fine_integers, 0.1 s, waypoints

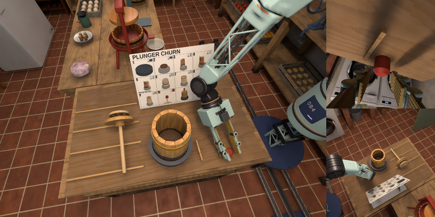R 685 155 879, -29 74 -60, -93 -37 0, 50. Camera 1009 292 1593, -6 -50 -86, -99 16 -2
68528,15542,87921,-20196,13653,9998,4951

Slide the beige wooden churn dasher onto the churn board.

69619,17028,92471,-20788,14559,8779,4951
